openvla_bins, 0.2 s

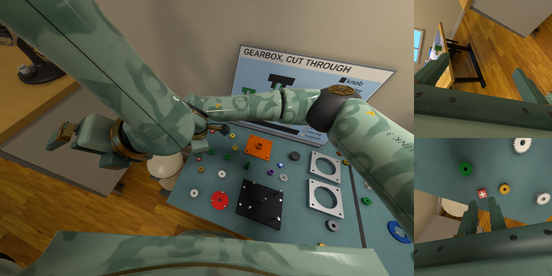R -31 50 542, -1 57 82, 23 80 -55, 20. L -232 29 301, -85 24 47, 53 32 78, 110. Base. Camera 1312, 0 -56 -83

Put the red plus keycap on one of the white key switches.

128 130 131 128 127 127 46 128 128 128 128 128 128 255 128 128 128
